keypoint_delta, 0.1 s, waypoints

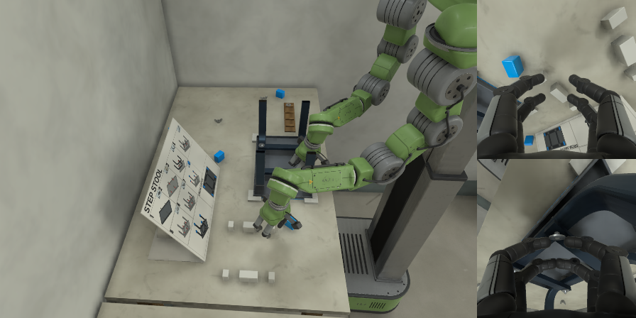R 204 965 910, -15 97 18, -76 0 -65, 17, tips 18 -15 131, 18 18 131, -18 5 130, -18 -7 130. L 66 932 617, -12 99 12, -73 0 -68, 37, tips 18 26 146, 18 -27 146, -18 -26 146, -18 27 146. Base. Camera 1874, -3 71 70, 100 4 0

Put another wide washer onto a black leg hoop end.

R500504500487501490513501512t500506496i500490496m500493496r500507496 L500500502503500500496500494t500499500i500500500m500500500r500500500 B500500500
